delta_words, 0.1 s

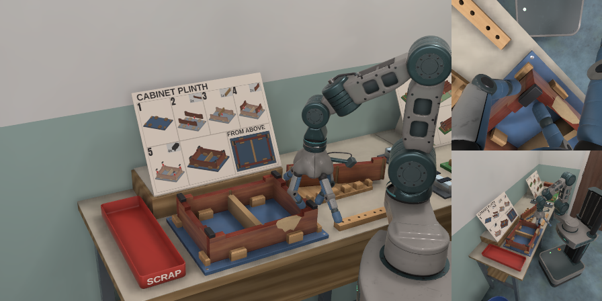R 224 797 1322, -1 100 0, -90 -1 -43, 31, tips 0 -25 158, 124 0 138, 0 25 158, -124 0 138. Base. Camera 885, 0 44 90, 100 1 0

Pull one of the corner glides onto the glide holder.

R right 0 close 10t500506500i500500499m500496500r500500499 B500500500
